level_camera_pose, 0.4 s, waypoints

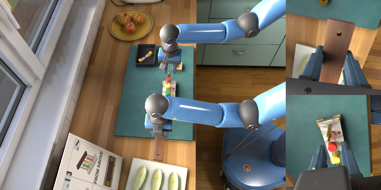R 25 903 684, 0 100 0, 98 0 -17, 29. L -32 903 377, 0 100 0, 99 0 -11, 37. Camera 1066, -9 85 52, 99 11 0
R506726421500600500598500483029 L492726344500600500599500489037

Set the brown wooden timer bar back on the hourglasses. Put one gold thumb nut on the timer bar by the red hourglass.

R511726438500600500596500527042 L492726344500600500599500489032
